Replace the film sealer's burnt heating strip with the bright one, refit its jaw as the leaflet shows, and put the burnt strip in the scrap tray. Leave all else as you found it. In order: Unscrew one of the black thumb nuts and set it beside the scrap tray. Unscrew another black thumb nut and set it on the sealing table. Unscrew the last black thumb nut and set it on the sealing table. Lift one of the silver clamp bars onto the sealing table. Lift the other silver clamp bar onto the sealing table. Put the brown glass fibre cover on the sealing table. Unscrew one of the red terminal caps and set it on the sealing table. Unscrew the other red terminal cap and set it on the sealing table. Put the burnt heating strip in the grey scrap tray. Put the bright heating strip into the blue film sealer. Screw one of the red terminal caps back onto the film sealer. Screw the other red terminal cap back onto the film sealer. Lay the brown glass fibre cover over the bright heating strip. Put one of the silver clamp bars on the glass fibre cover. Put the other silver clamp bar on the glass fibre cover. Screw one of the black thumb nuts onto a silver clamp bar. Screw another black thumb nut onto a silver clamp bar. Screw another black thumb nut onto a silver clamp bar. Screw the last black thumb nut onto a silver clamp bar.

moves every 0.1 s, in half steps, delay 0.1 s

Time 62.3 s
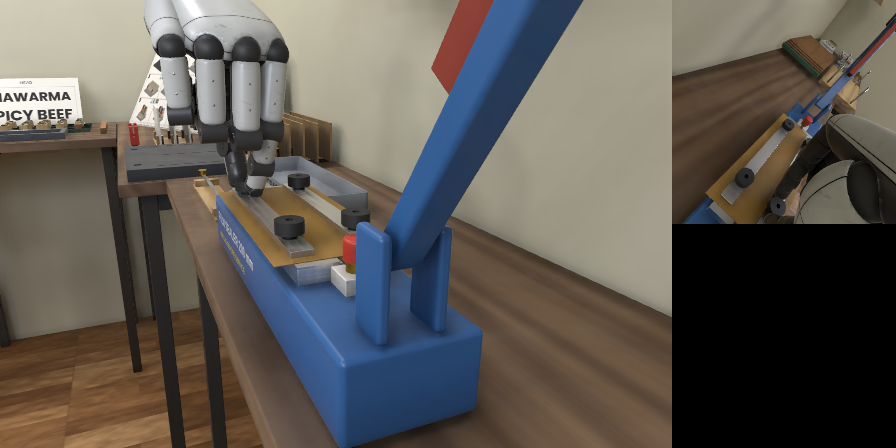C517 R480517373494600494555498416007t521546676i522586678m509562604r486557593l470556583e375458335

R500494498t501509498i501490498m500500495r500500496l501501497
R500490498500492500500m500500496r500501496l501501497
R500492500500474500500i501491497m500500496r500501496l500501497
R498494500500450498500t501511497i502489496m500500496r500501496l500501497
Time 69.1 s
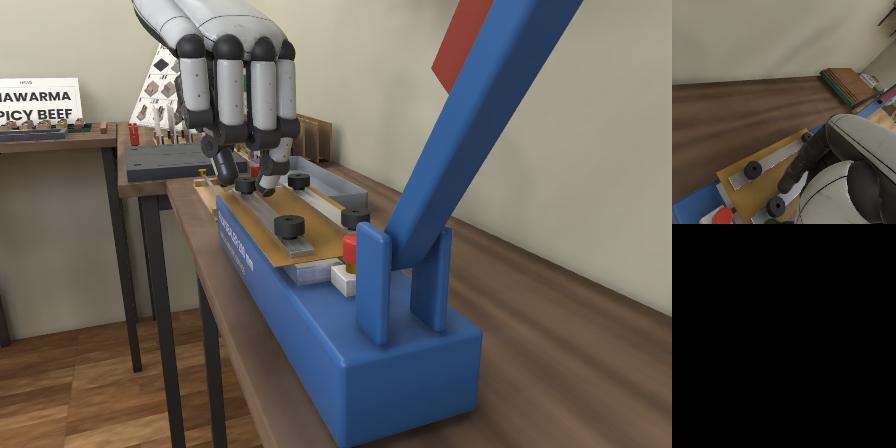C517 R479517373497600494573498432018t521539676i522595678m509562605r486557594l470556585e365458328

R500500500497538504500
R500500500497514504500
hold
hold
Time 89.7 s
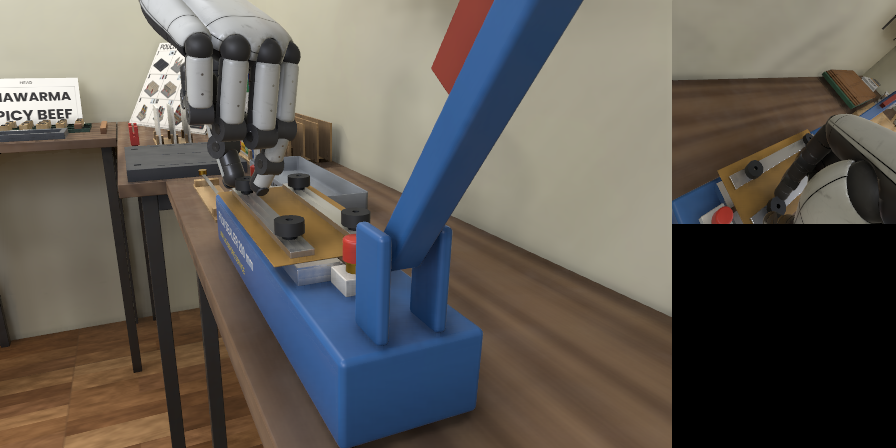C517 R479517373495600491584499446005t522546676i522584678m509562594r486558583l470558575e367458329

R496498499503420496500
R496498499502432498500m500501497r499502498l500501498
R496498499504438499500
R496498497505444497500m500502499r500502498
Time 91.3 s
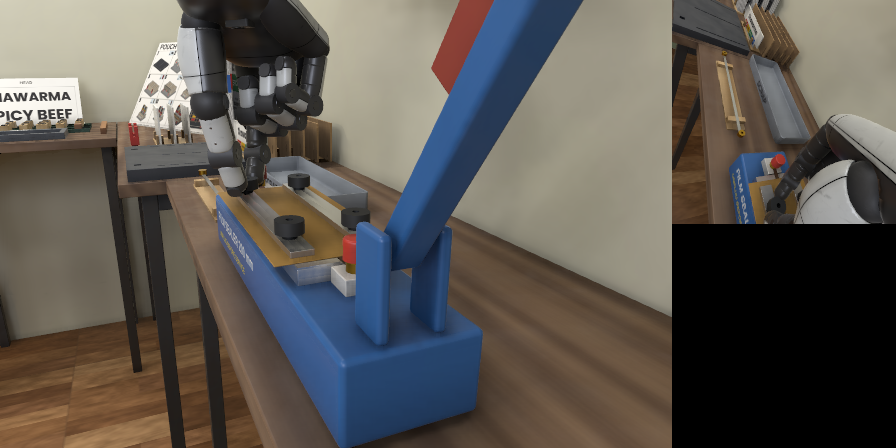C517 R477517370510600500524498597006t522548676i522585678m509564589r486561579l469559572e369458332

R500500498499430504500
R500500500499450504500
R500500500499472504500
hold
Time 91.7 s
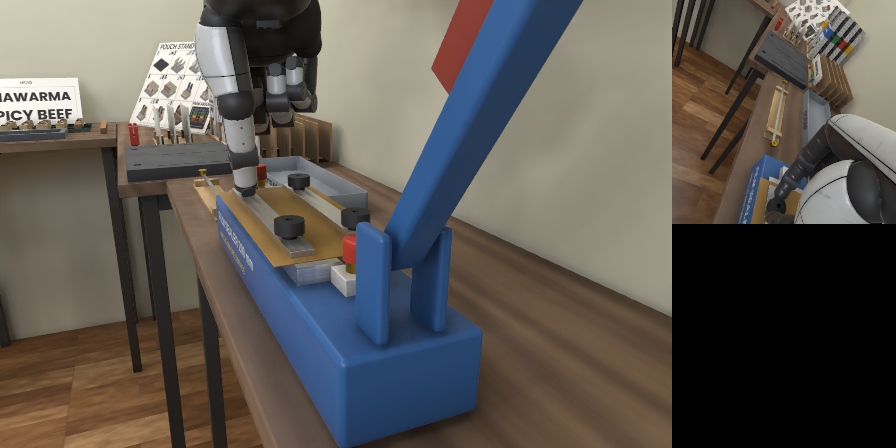C517 R477517370509600504479498598006t521547676i522584678m509564589r486561579l469559572e385459333

hold
R500498498
R500496498
hold
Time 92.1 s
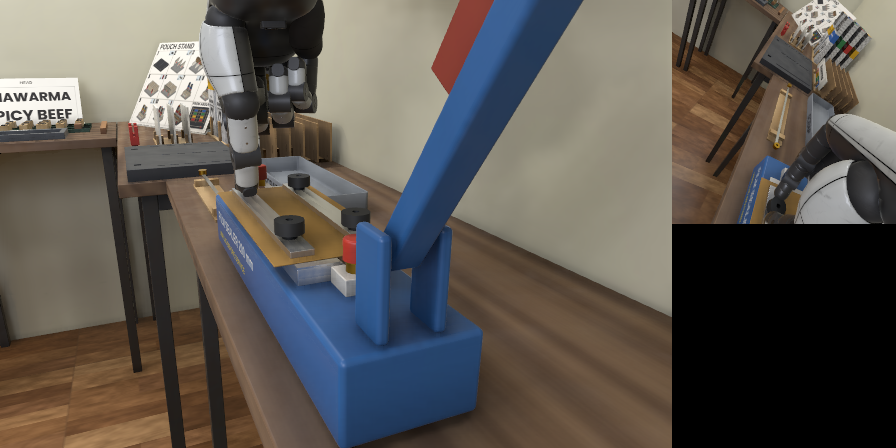C517 R478517370507600503477498597006t521547676i522585678m509564589r486561579l469559572e388459333

R498494498
hold
hold
hold
hold
hold
R498498500
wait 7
Rt500506499i501492498
Rt500502500i500498500
Rt500499500i500501500
Ri500501500
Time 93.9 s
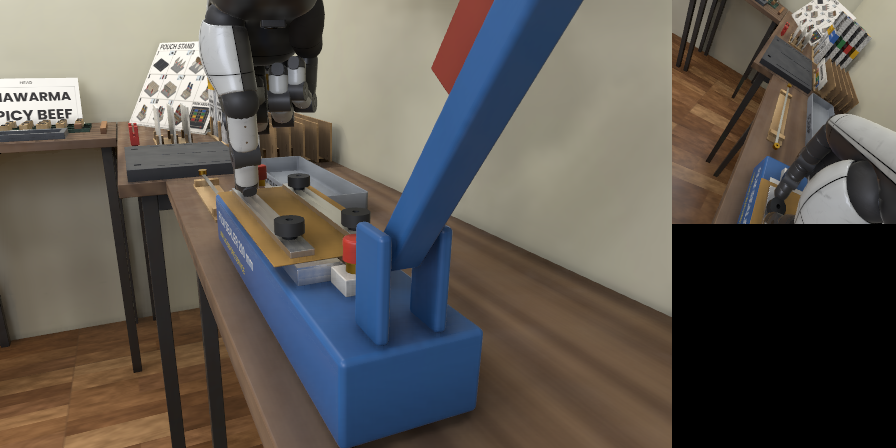C517 R478516370507600503477498597008t521546676i522586679m509564589r486561579l469559572e388459333

R498500500t500498499i500502499
Rt500498500
Rt500494500i499507500m500500503r500499502l500499502
Rm500497506r500499505l500498505
Rm499498510r500498505l501496506
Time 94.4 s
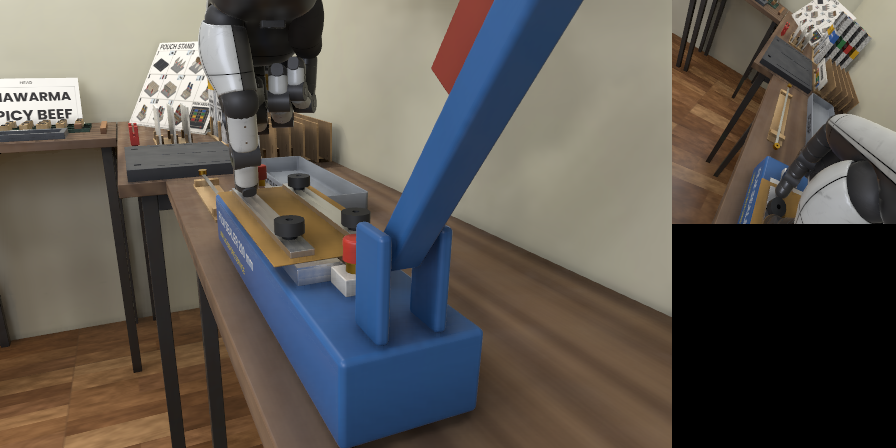C517 R477517370507600503477498597013t521543676i522589678m509564590r486560580l469559573e388459333

Rm499500506r500498509l501498507
Rm500501506
R498500498m500500503r500501505l500501504
R499500496500504500500t501500501m500500503r500500503l500500503
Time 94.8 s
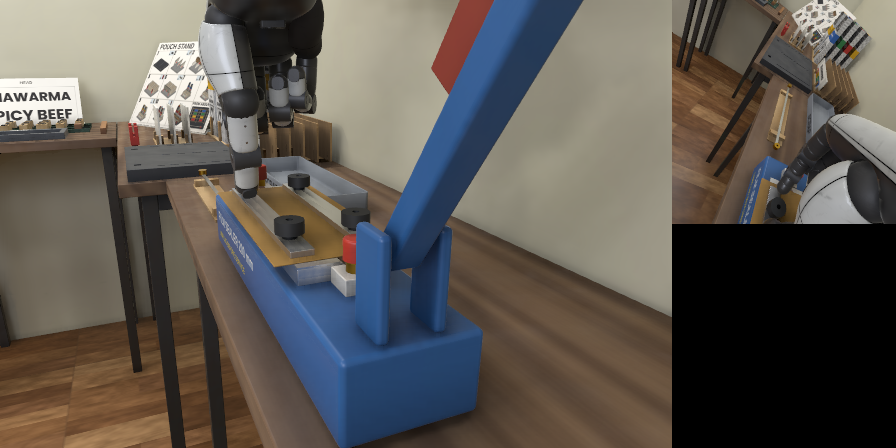C517 R477517370507600503477498597018t521539676i521594678m509562599r486558590l469556581e388459333

R499500496500520500500m500500503
R498498498500542500500m500500503r500499502
R498496500500562500500m500500503
R498496502500578498500
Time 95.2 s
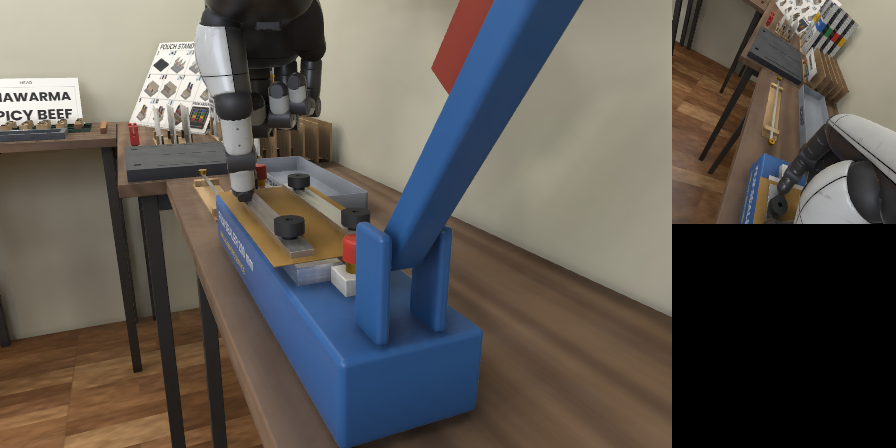C517 R477517369507600502493499600018t521539677i521594678m509562603r486557593l469556584e383459333

R498498502501580496500
R498496500501576496500
R500496500501570496500
R500496500501564496500
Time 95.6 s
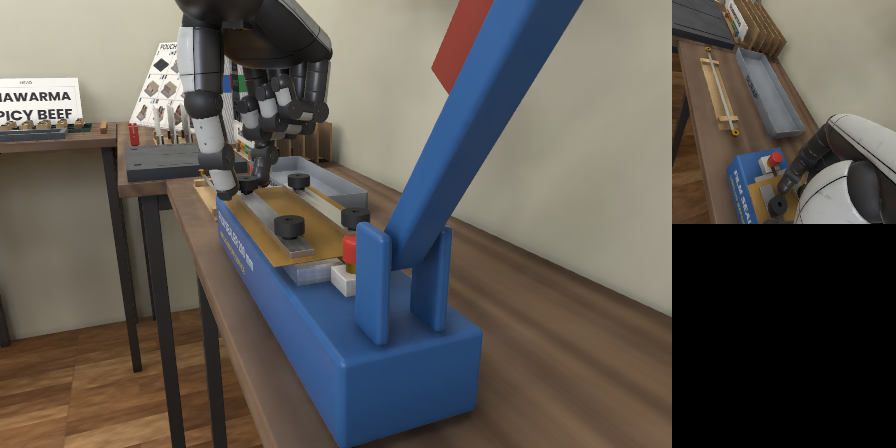C517 R477517371506600497548500588018t522539677i521594678m509562605r486557594l469556584e366458332

R498498500499560496500
R498500500499558496500
R498498500499556496500
R498498500498554498500
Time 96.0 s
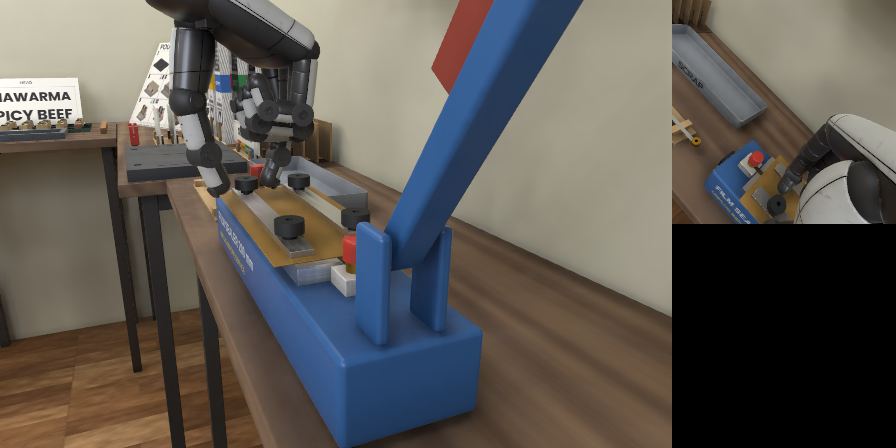C517 R477517371504600495582499557018t522539677i521594678m509562605r486557594l469556584e354460329

R500498502498552498500
R500498502498552498500
R500498500498554498500
R500500500498554500500
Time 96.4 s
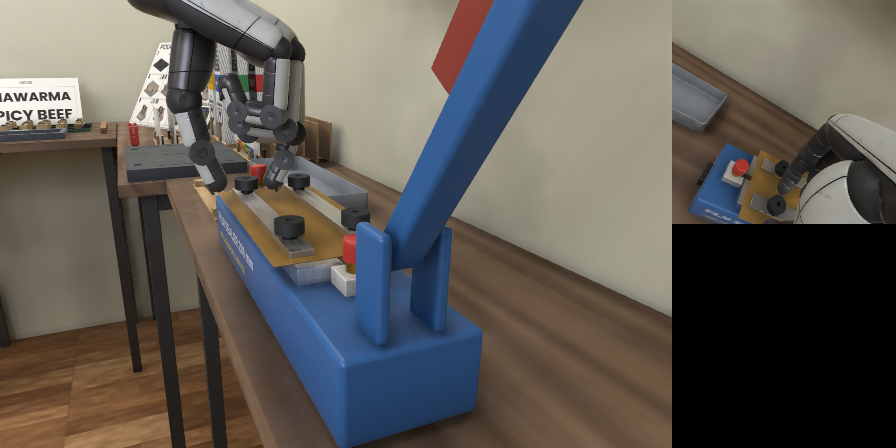C517 R477517372503600493598499520018t522539677i521594678m509562605r486557594l469556584e350461325

R500500500498560500500
R500498500498570500500
R500498500498578500500
R500500500498584502500
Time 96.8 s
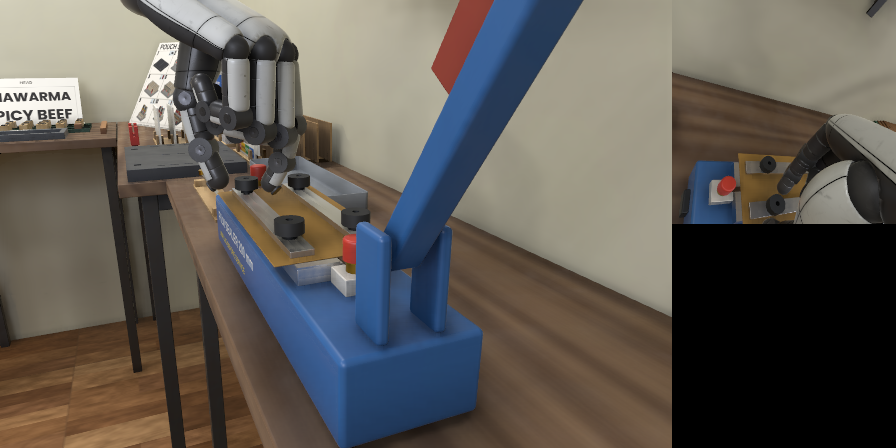C517 R478517373500600493596498474018t522539677i521594678m509562605r486557594l469556584e356460323

R502500500498590502500
R502500502497592504500
R500502502497590504500
R500502500497574504500
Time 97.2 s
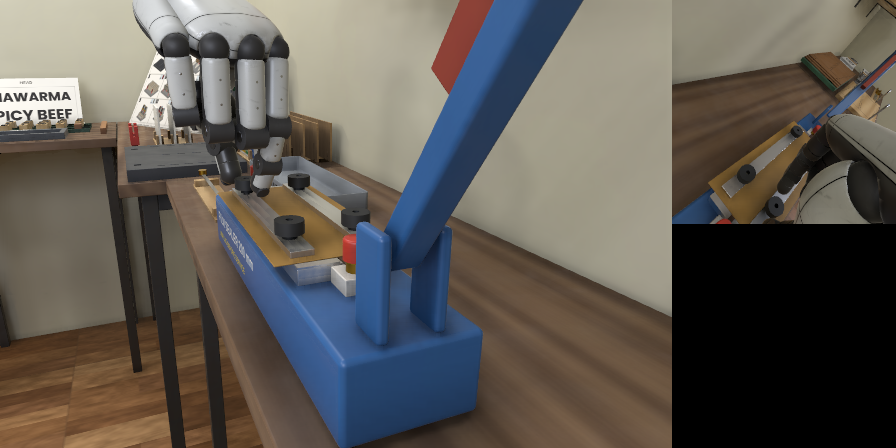C517 R479516373496600495561498421018t522539677i521594678m509562605r486557594l469556584e371458332

R502502500497554504500
R502502500499528504500
R500502500
hold
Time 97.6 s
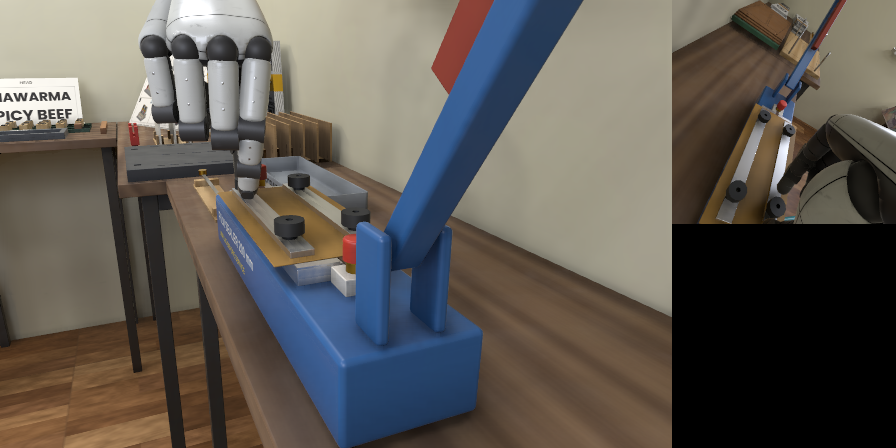C517 R480517373494600497523498403018t522539677i521594678m509562605r486557594l469556584e383459341

hold
Rt500504500i500496500
Rt500506500i501494500
Rt500506500i501494500
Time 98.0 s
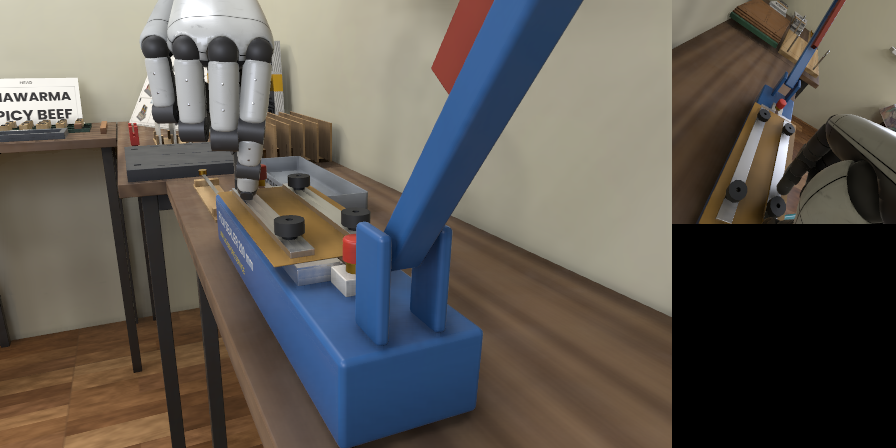C517 R480517373493600497523498403014t522541677i522592679m509562605r486557594l469556584e383459341

Rt499505500i500493500
Rt500505500i500494500
Rt500500499i501493500
Rt500504499i501496499
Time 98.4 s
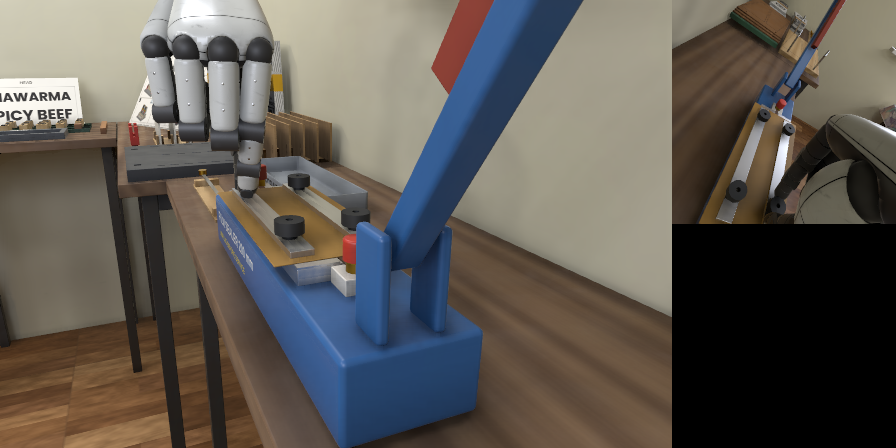C517 R480517373493600497523498403006t521546677i522586679m509562605r486557594l469556584e383459341

Rt500508498i501493497m500500497r500500497l501500498
Rt501512497i501490496m500499495r500500496l501501496
Rm500500495r500500496
R498498500500498500500t501511497i502489497m500500495r500500496l501501496
R498498500500482500500m500500496r500500496l501501497
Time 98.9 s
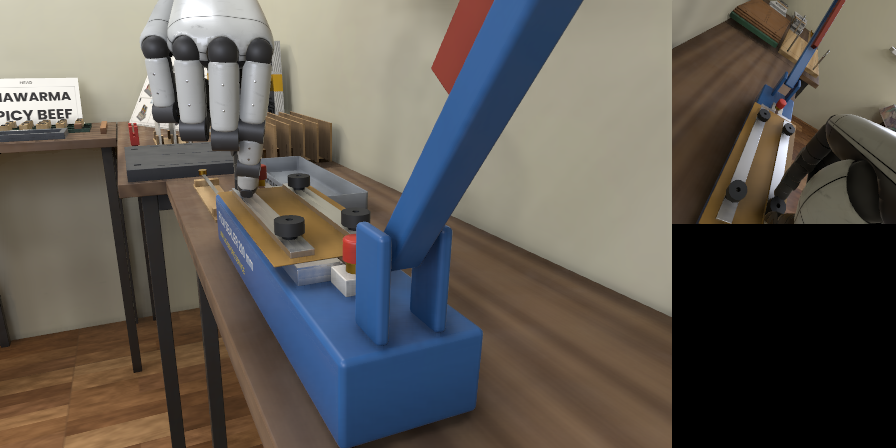C517 R480517373493600497523498403005t522547677i522584678m509562601r486557590l470557580e383459341

R498498500500460500500m500500496r500501496l500501497
R498498500500436500500m500500496r500501496l500500497
R500498500500416498500m500500496r499501496l500501497
R498498500502408498500m500500496r499501496l500501497
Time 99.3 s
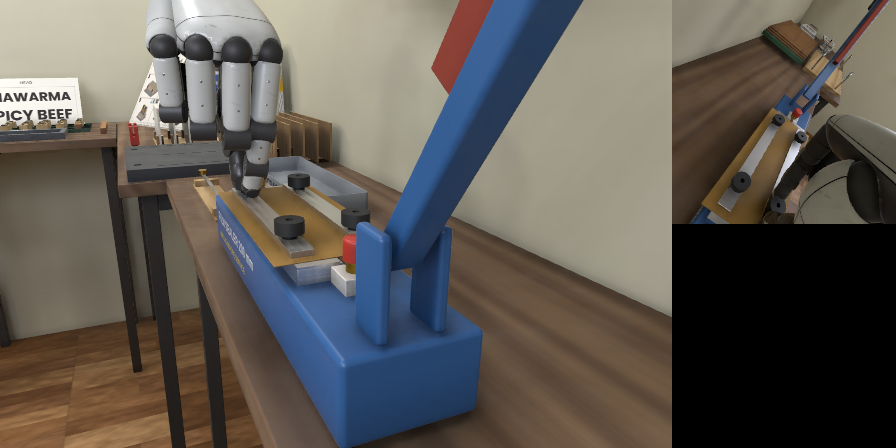C517 R480517373493600494549498413005t522547677i523585679m509562595r486558585l470558576e376458336

R498498498502408498500m500500496l500501497
R498498498503414496500m500501497r500502498l500501498
R496498499503418496500
R496498499502428498500
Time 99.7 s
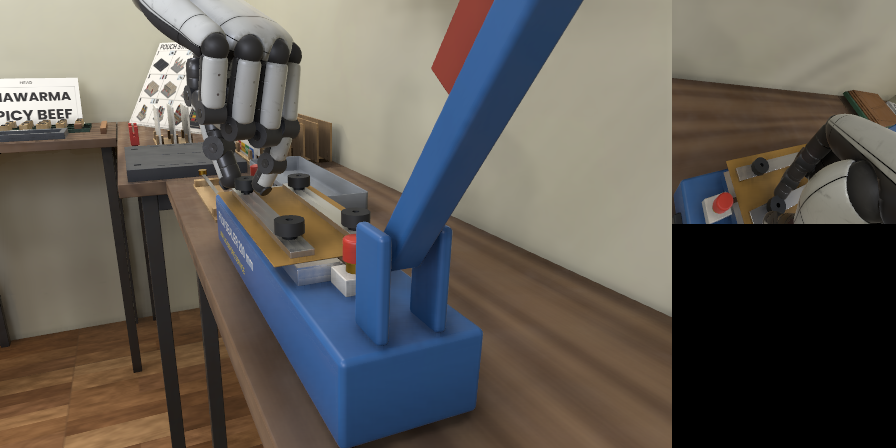C517 R479517373497600491593499463005t522547677i523585679m510563590r486559581l469559573e360459325

R498498500504436499500m500501499r499502499
R498498498505442497500
R496498497503444496500
R498500498502446498500
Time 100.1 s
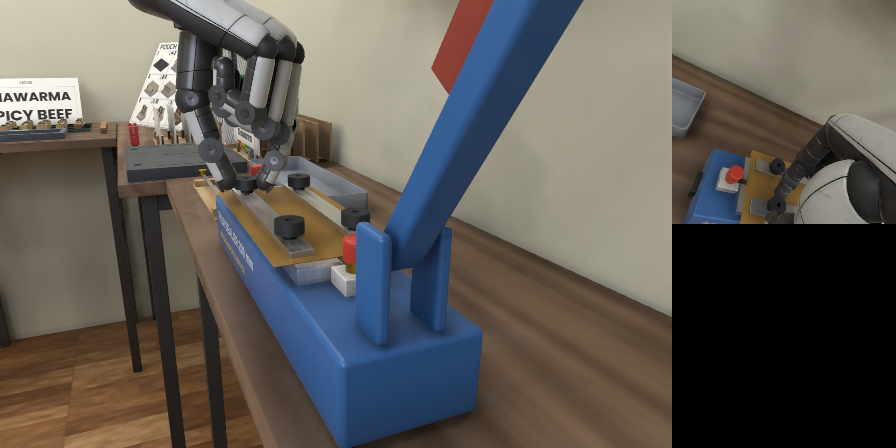C517 R478517373502600492599499512005t522548676i523585679m510564589r485561580l469560572e352461324

R498500498502448500500
R498500498502448500500
R498500498504446501500
R498500498504444501500
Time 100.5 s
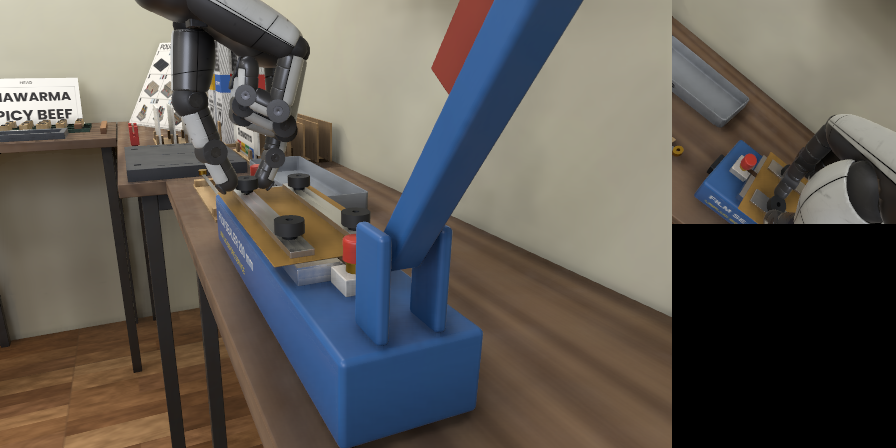C517 R477517372505600492589499546005t522548676i523586679m510564589r485561580l469560572e352460328

R500498498502442500500
R500498498502438502500
R498500498502432502500
R498500498502428502500
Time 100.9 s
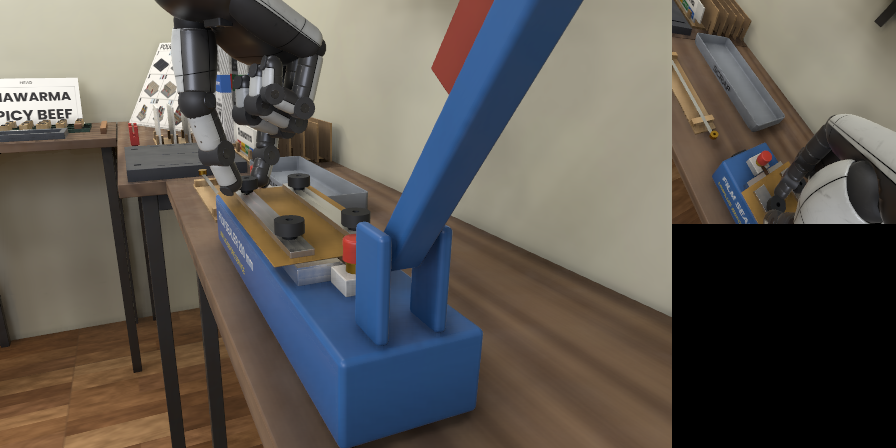C517 R477517371508600496558498582005t522548676i523586679m510564589r485561580l469560572e361459331

R498500498502422502500
R498500498499418504500
R500500498499428504500
R500500498499444504500
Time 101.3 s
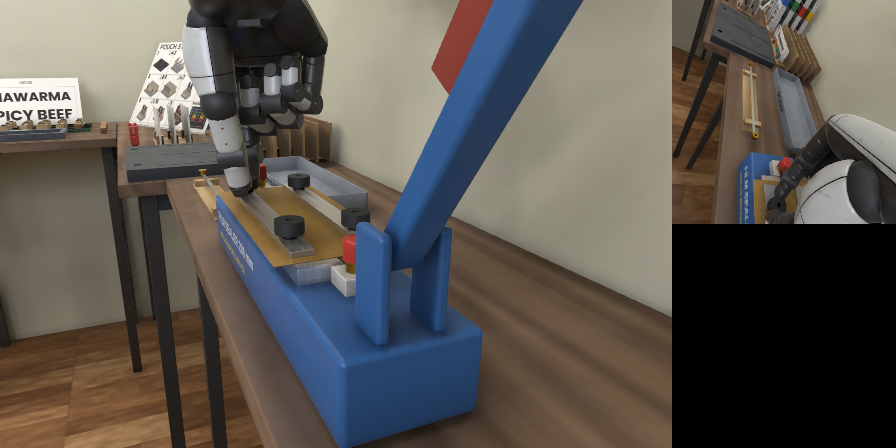C517 R477517370510600501504498600005t521549676i522586679m510564589r485561580l469560572e378458333

R498500498501468504500
R498500498499488504500
hold
hold
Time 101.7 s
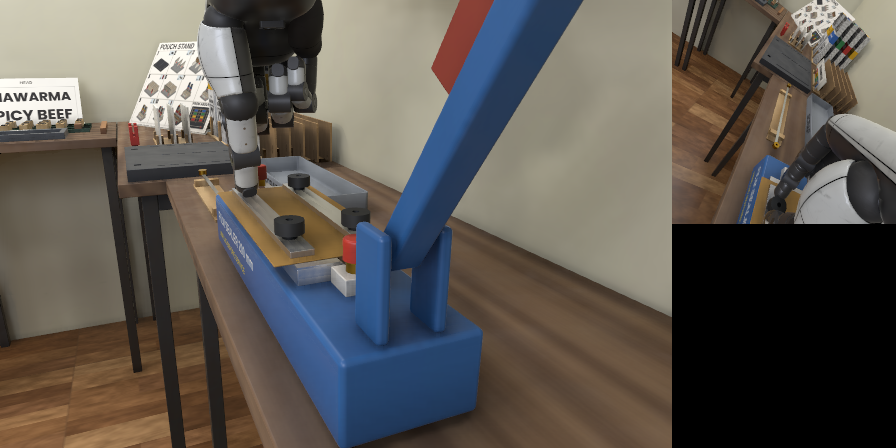C517 R478517369508600504477498597005t521548676i522586679m510564589r485561580l469560572e387459333

R498498498
hold
R498496500
R498494500
hold
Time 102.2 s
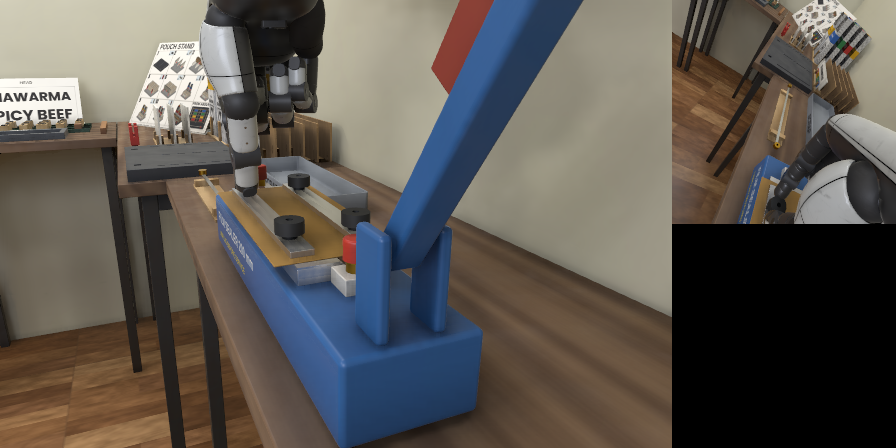C517 R478517369507600503477498597005t521548676i523586679m510564589r485561580l469560572e388460333

hold
hold
hold
hold
R498498500
Rt501508498i501487496
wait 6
Rt501507498i501491497
Rt500502499i500497499
Rt500499500i500501500
Rt500499500i500501500
Rt500498500i500502500
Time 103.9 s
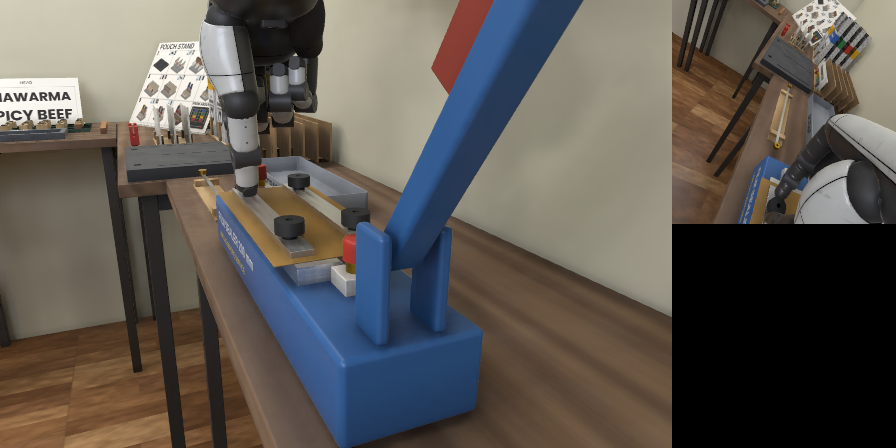C517 R478516369507600503477498597008t521546677i522587679m510564589r485561580l469560572e388459333

Rt500498500i499502500
Rt500494500i499506500m500500503r500499502l500499502
Rt500494500i499507499m500497506r500497505l501497504
Ri500505499m499498511r501495506l501497508
Rm499500507r500498508l501499504
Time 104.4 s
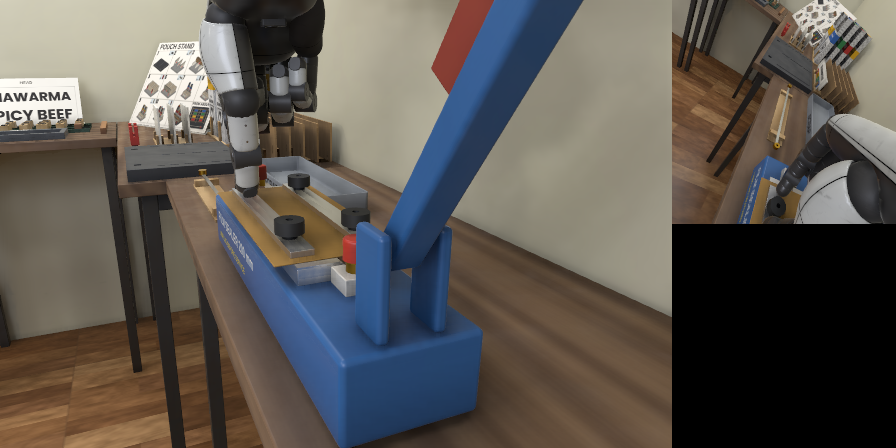C517 R478516369507600503477498597016t521540677i521592678m510563592r485560582l469558574e388459333

R498500500m500500504l500500502
Ri500499500m500500503r500501505l500500502
R498502498500504500500m500500503r500500503
R500500498500522500500m500500503r500500503l501500502
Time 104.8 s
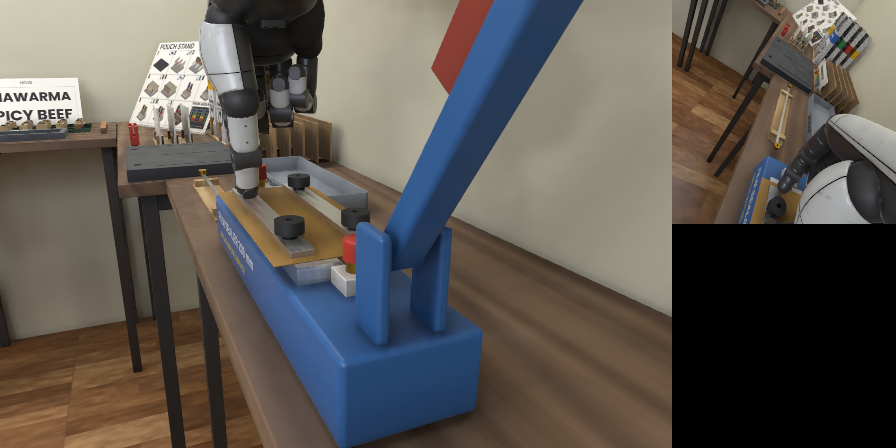C517 R478517369507600503477498597018t521539677i522595678m509561600r486557590l469557580e388459333

R500500498500542500500m500500503l501500502
R498498500500562498500m499500503l500500502
R498498500500578498500l500499502
R496496499501578496500
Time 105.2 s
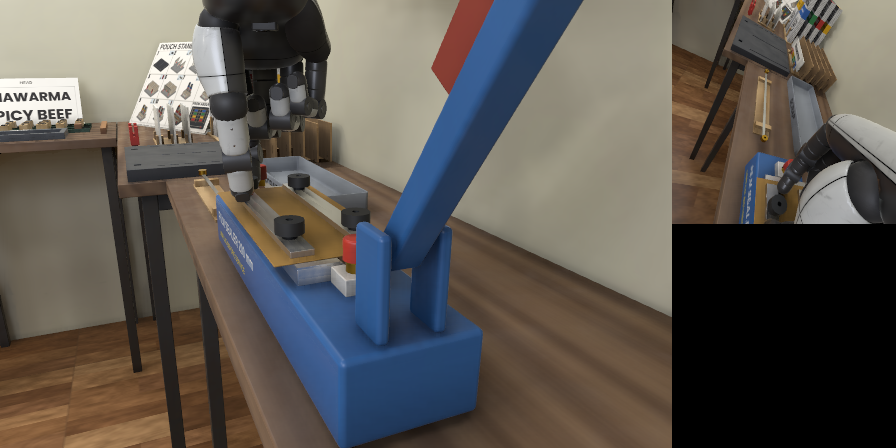C517 R477517370507600501506499600018t521539677i522595678m509561604r486557593l469557583e379458333

R496496499501576496500l501499501
R498496500501570496500
R500496500501564496500
R498498500499558496500
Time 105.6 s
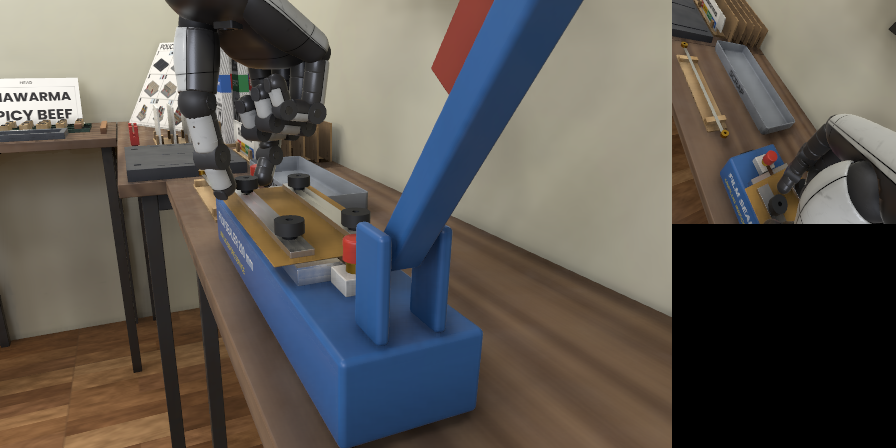C517 R477517371505600497558499581018t521539677i522595678m508561605r486557593l470555584e362458332

R498498500499556496500
R498498500499556496500
R500496500498554498500
R500496502498552498500
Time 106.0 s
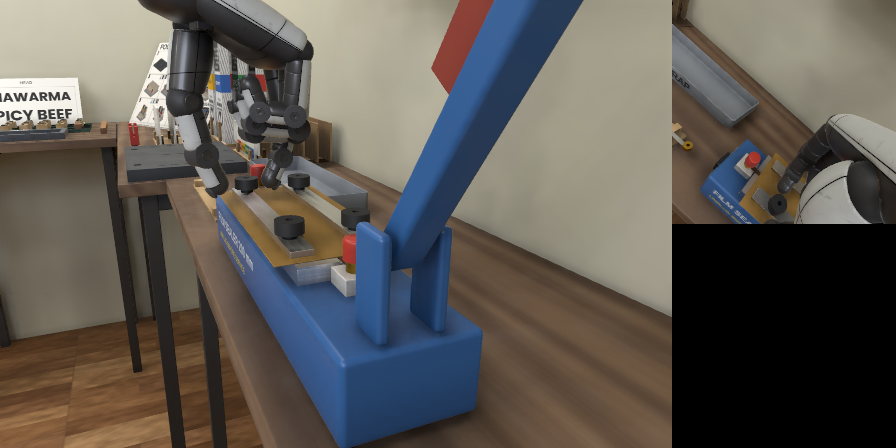C517 R477517371504600495584499554018t521539677i522595678m508561605r486557593l470555584e352460328

R500498502498552498500
R500498500498554498500
R500498500498556500500
R500498500498560500500
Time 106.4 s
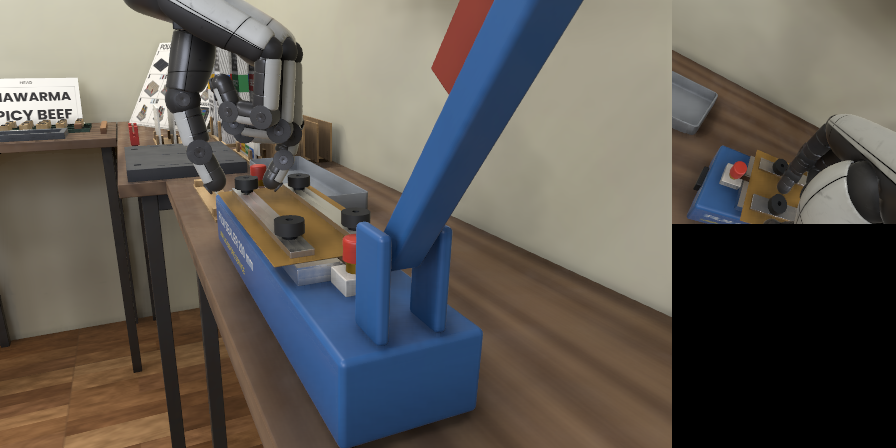C517 R477517372502600493599499511018t521539677i522595678m508561605r486557593l470555584e351461324

R502500500498568500500
R502498500498578500500
R502500500498584502500
R502498500496590501500
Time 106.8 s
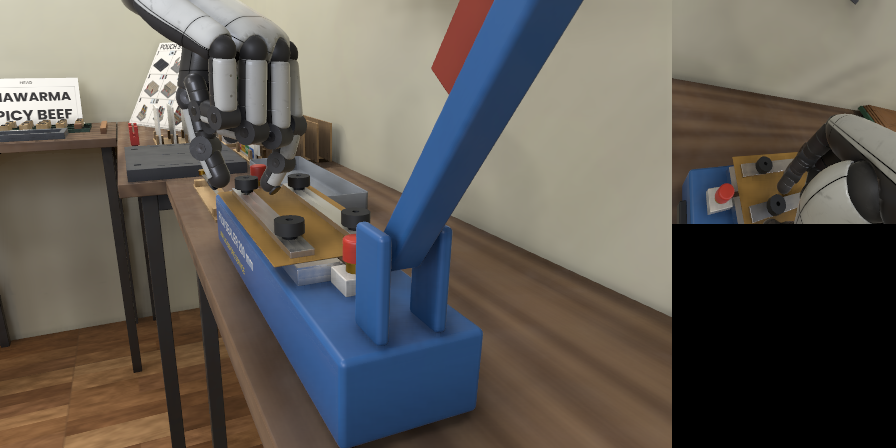C517 R478517373499600494592498461018t521539677i522595678m508561605r486557593l470555584e358459324

R502500502495592503500
R502500502497592504500
R502502502497574504500
R502502500497554504500
